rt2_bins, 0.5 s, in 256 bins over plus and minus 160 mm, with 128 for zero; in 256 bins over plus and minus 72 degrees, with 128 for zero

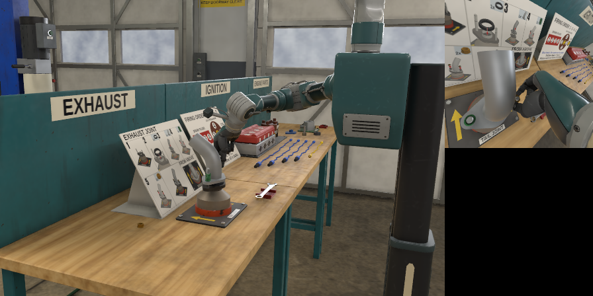R 497 -150 164, 3 10 -99, 68 -74 -5, 5, tips 14 33 124, 16 62 125, 6 43 66, -9 39 58, -21 39 53. Base. Camera -4 1110 491, 36 -91 -20, -93 -37 2

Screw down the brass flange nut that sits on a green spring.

0 128 128 128 122 121 219 231 128 125 128 128 130 128 128 128 128 128 128 128 128 128 128 128 128 128
